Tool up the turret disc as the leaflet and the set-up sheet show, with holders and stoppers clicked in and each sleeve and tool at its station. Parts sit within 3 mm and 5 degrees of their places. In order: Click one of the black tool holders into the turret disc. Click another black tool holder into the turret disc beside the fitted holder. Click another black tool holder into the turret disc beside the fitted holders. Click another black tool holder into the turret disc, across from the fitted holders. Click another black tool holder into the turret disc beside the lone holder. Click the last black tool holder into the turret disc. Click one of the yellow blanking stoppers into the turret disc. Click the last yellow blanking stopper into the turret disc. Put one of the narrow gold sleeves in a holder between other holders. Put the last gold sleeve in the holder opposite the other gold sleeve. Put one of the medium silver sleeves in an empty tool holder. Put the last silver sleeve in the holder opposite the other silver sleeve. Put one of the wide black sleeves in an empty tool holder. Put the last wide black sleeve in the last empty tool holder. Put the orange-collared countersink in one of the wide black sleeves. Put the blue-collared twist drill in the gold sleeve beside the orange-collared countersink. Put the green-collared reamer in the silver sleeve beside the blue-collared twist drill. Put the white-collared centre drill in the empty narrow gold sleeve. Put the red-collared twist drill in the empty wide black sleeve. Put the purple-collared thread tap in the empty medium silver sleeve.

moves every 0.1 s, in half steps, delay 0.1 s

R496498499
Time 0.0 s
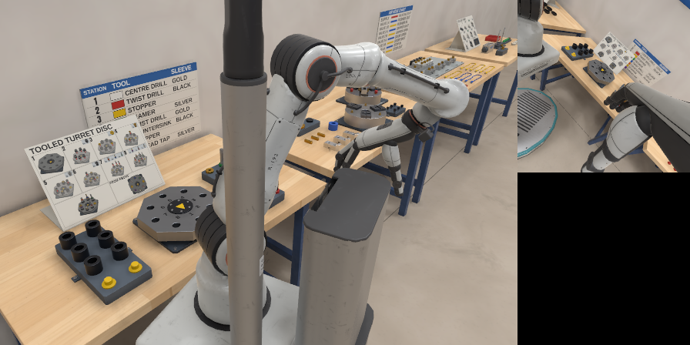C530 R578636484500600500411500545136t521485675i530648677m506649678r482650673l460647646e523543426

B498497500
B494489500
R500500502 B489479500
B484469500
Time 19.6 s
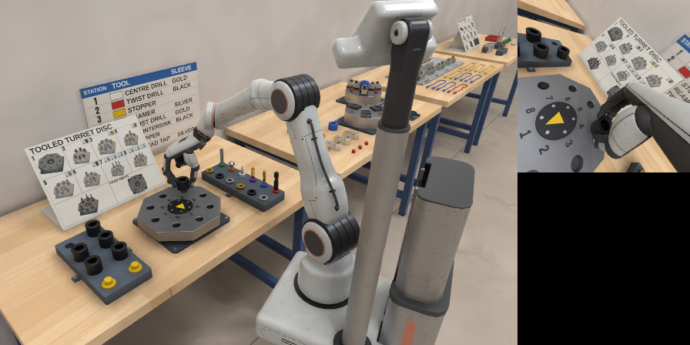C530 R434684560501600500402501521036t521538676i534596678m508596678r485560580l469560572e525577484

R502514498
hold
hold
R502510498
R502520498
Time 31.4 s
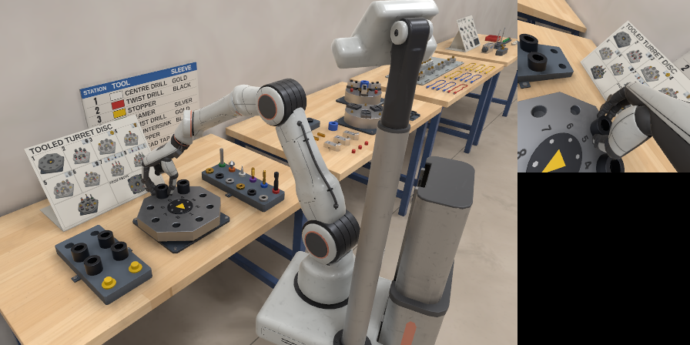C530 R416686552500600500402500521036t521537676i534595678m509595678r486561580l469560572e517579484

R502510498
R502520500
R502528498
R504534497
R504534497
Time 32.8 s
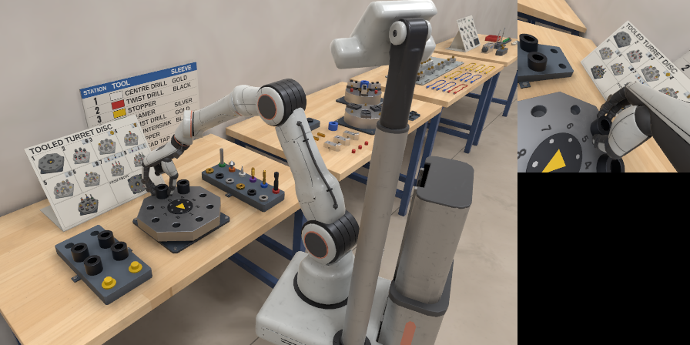C530 R416686552500600500402500521036t521537676i534595678m509595678r486561580l469560572e517579484

Rt500499500i500499500m500499500
Ri500501500m500501500
Rt500499500i500501500m500501500
R502486500t500499500i500502500m500501500
R502476498t500498500i500502500m500502500
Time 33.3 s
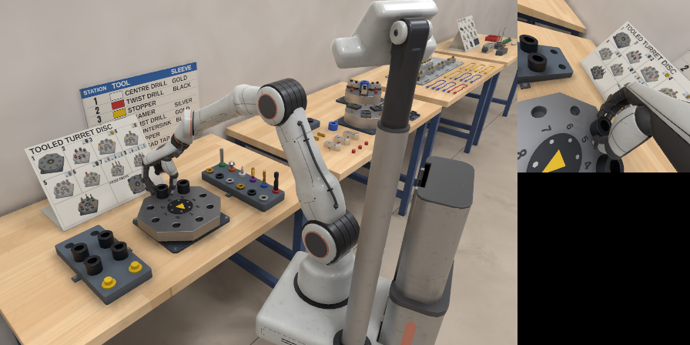C530 R416685552500600500402500521041t521535677i534597678m509598678r486561580l469560572e517579484

R496462489t500491499i500508499m500508499r500497504l501498504
R489456476t500493500i500507500m500509499r500496505l500498504
R476460454t500496500i500504500m500505500r500498509l501497508
R463470432m500499500r500499506l500499505
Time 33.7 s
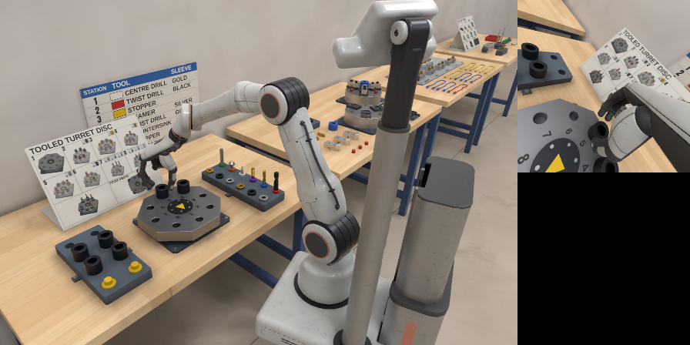C530 R414677548500600500402500521056t521527676i534604678m509606678r486557584l469557576e519577480

R456484415t501501500l501500504
R452492408r500500503l501500502
R450498404t500501500r500500503l501500502
R448500405r500500503l500500502
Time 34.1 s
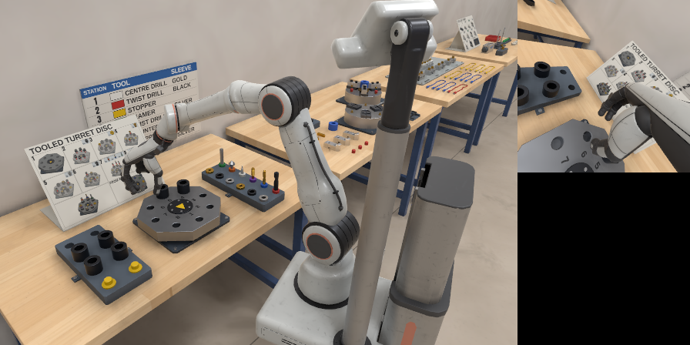C530 R404674529501600500402501521055t521528676i534604678m509604678r486557590l469556581e518575472

R450502404r500500503l500500502
R450502406
R452502408l501499501
R454504414l501499501
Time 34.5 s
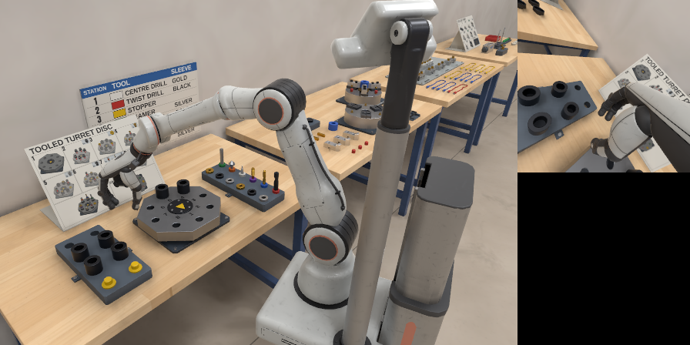C530 R393675508501600500402501521054t521529676i534604678m509604678r486557594l469556584e514576467

R463510430
R473516448
R485518468
R495514487
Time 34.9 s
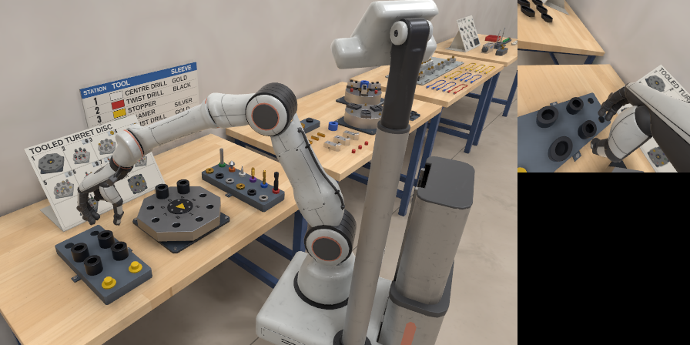C530 R385678494501600500402501521054t521529676i534604678m509604678r486557594l470555585e510577464

R501506496
R502502500
hold
hold
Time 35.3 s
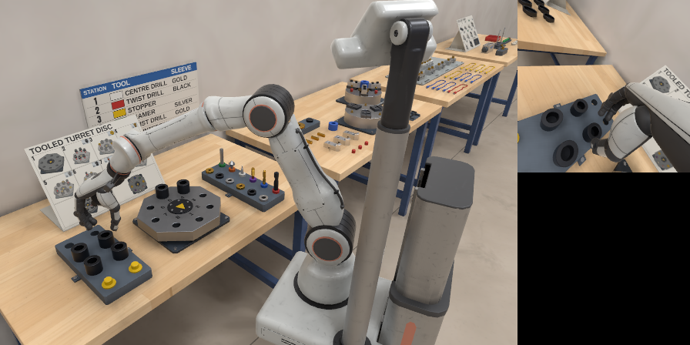C530 R384680493500600500402500521054t521529676i534604678m509604678r486557594l470555585e509577464

hold
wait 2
R505498503
hold
hold
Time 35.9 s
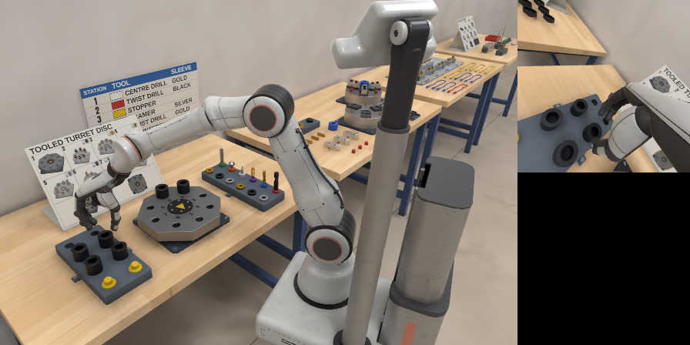C530 R384680493500600500402500521054t521529676i534604678m509604678r486557594l470555585e509577464

hold
R502518502
R505538503
R505550503
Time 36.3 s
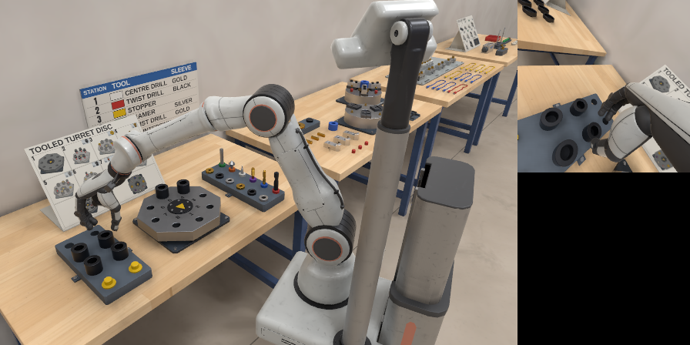C530 R385683494501600500402501521054t521529676i534604678m509604678r486557594l470555585e508578465

R502546502
R502536500
R504528499
R504512499
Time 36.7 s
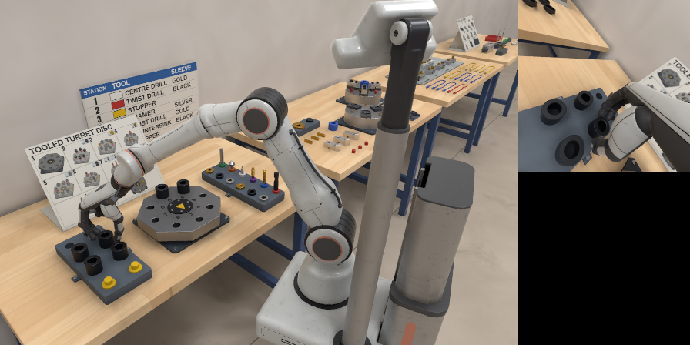C530 R385692494501600500402501521054t521529676i534604678m509604678r486557594l470555585e505580466

R502502500
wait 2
Rt500502500i500497500m500498500
Rt500508500i500492500m500492500
Rt500512500i500488500m500489500
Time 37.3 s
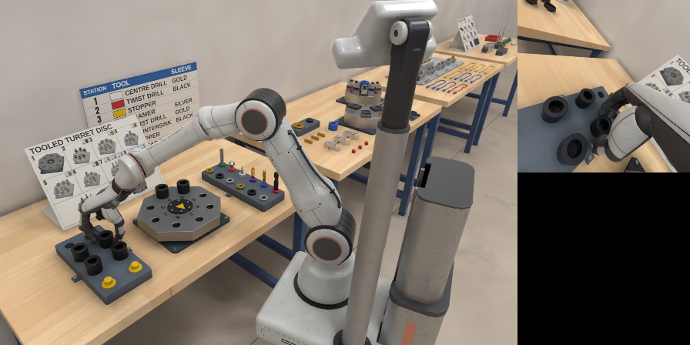C530 R385694494500600500402500521051t521530676i534602678m509603678r486557594l470555585e505580466

Rt500511500i500489500m500488500
Rt500501499i499498499m500500499
Rt502518495i498492497m500494496r500500497l500501498
Rt504534489i497485495m499486494r500500496l501500496
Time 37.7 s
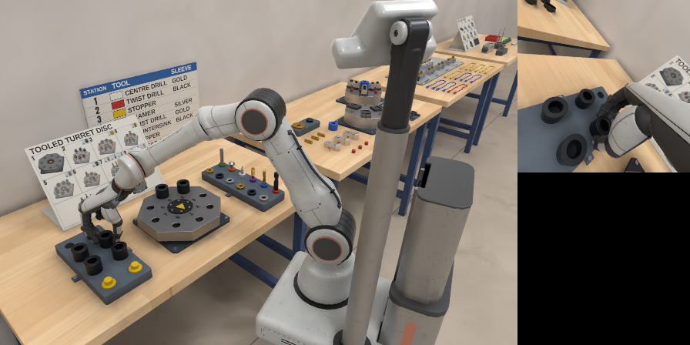C530 R385693494500600500402500521040t521535677i534597678m509597678r486557594l470555585e505580466

Rt505541485i497479494m499481493r500500496l501501496
Rr500500496l501501496
R502488502t504541485i497477493m500480492r500500496l501501496
R502478502r500501496
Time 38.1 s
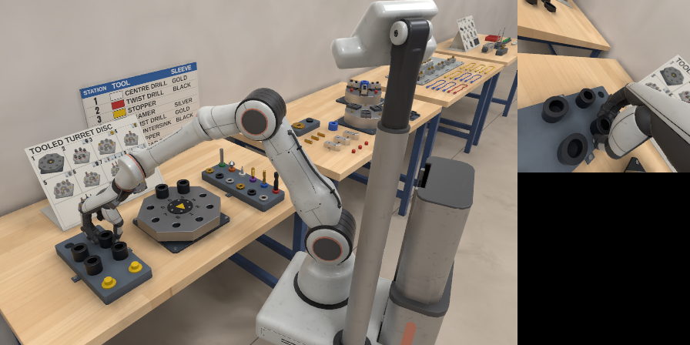C530 R385694494500600500402500521036t521538676i534596678m508596677r486557588l470557579e505580465

R500466500r500501496l500501497
R500456502r500501496l500501497
R503446505
R508444511r499501496l500501497
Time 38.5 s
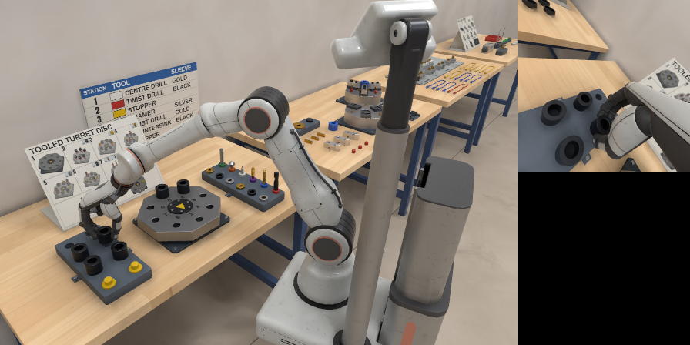C530 R385687494500600500402500521036t521538676i534596678m509596677r486558583l470558575e508578465

R520448527
R532456546
R542466567t505541485r500502499l500501499
R551472577
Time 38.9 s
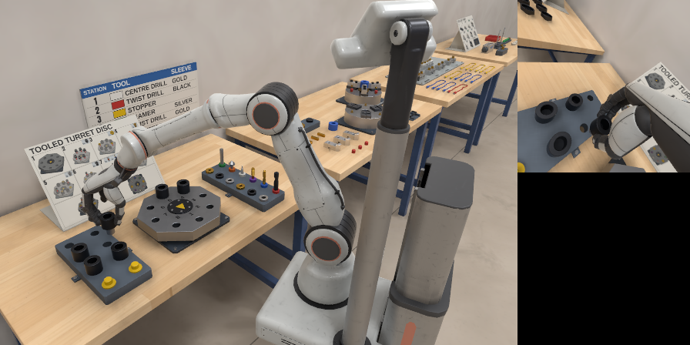C530 R390677502500600500402500521036t521538676i534596678m509596677r486558580l469559573e514575466

R554476583
R556478584r499502499
R553480581
R551484577
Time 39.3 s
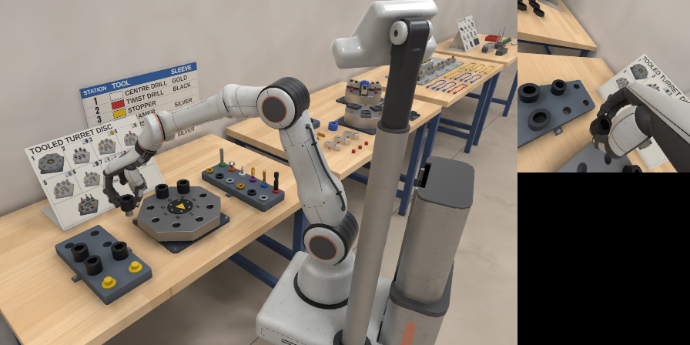C530 R401673520500600500402500521036t521538676i534596678m509596677r486561579l469560572e519574470

R542494563
R532504546
R520508527
R511510512
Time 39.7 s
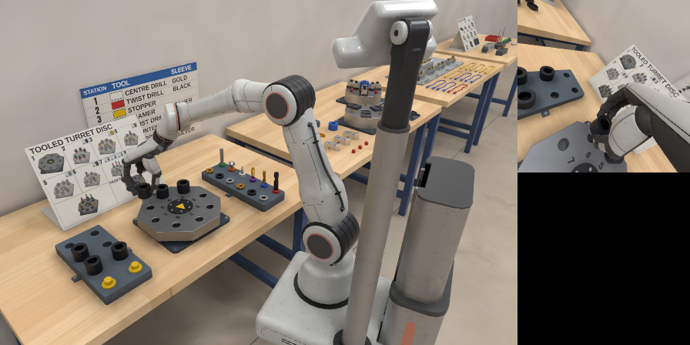C530 R409673533500600500402500521036t521538676i534596678m509596677r485561579l469560572e521574473

hold
R502498500
hold
hold
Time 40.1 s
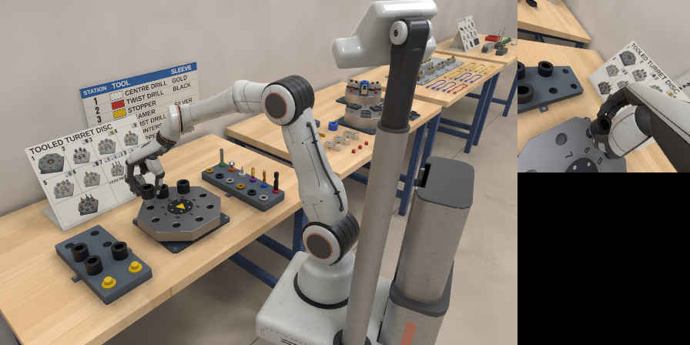C530 R410674534500600500402500521036t521538676i534596678m509596677r485561579l469560572e520575474

hold
hold
hold
R502496498
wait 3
R504508499
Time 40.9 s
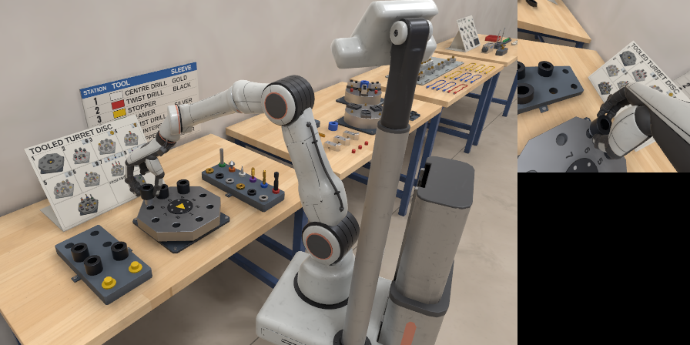C530 R409675533500600500402500521036t521538676i534596678m509596677r485561579l469560572e520574474

R506520499
R504522499
R502516500
R502518500
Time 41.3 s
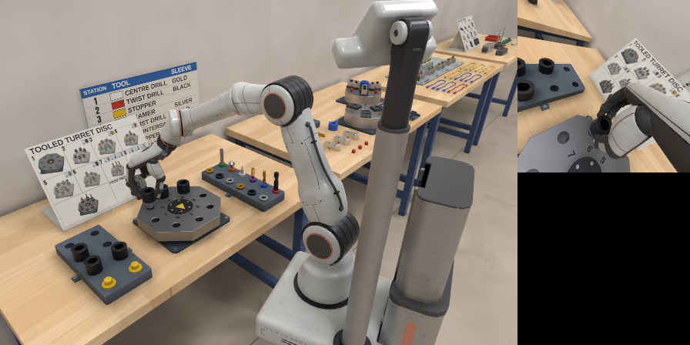C530 R410679533500600500402500521036t521538676i534596678m509596677r485561579l469560572e519575475

R502522500
R502528498
R502524498
R504512497
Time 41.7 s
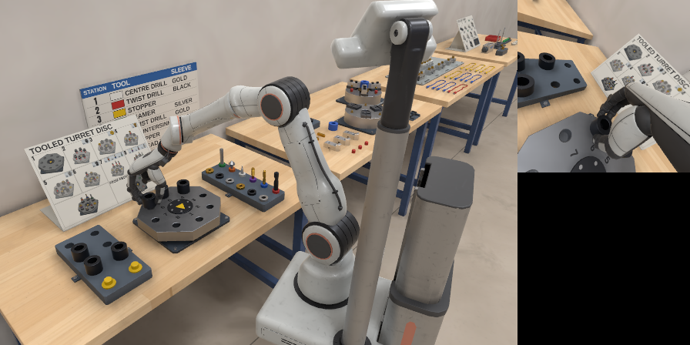C530 R410685533501600500402501521036t521538676i534596678m509596677r485561579l469560572e517576476

hold
R502500498
hold
R502502498
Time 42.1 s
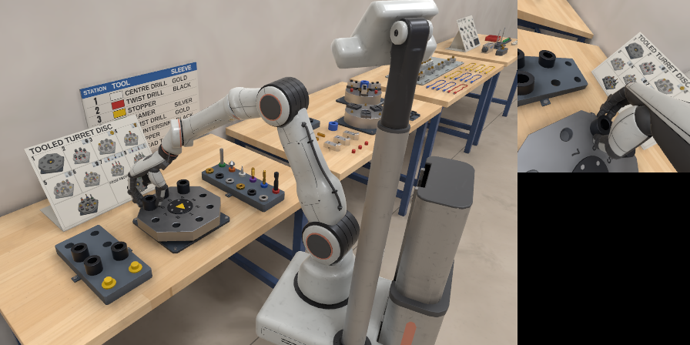C530 R410686534500600500402500521036t521538676i534596678m509596677r485561579l469560572e517576476

R502510498
R504520497
R504528497t507542484m499480493
R504534497t505542485
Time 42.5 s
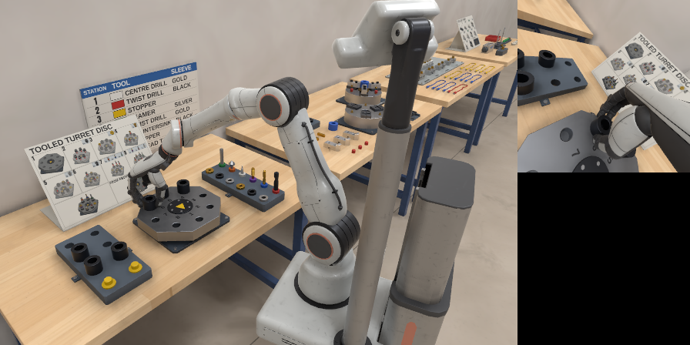C530 R410686534500600501402499521036t521538676i534595678m509595677r485561579l469560572e517577476

R504534497
R504530497
R504518497
R504504497
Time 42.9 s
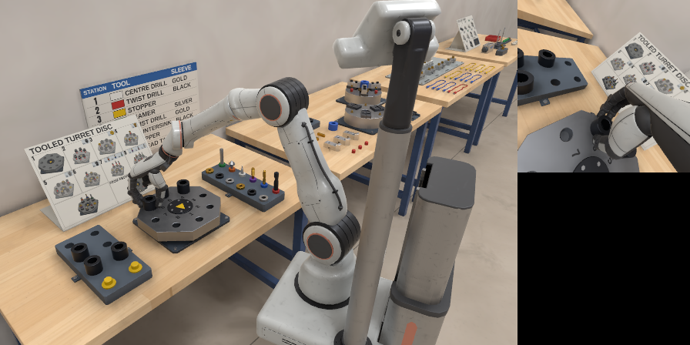C530 R410687534499600501402499521036t521537676i534595677m509595677r485561579l469560572e517577476

R504494497
R504486497
R504484497
hold
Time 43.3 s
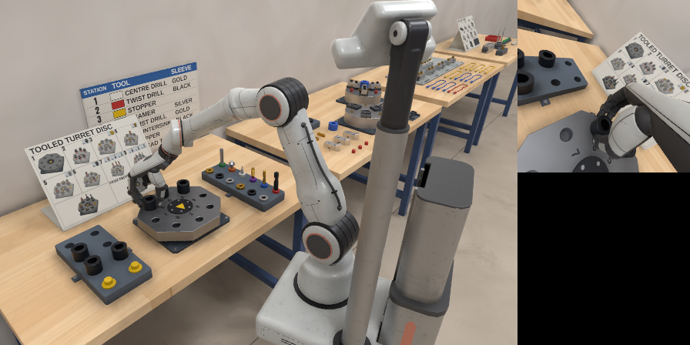C530 R410686534500600500402500521036t521538676i534595678m509595677r485561579l469560572e517576476

hold
R502490498t502522494i498489497m499489496
Rt500499500i500499500m500499500
Ri500501500m500501500
Rt500499500i500501500m501501500
R502486500t500499500i500502500m500501500
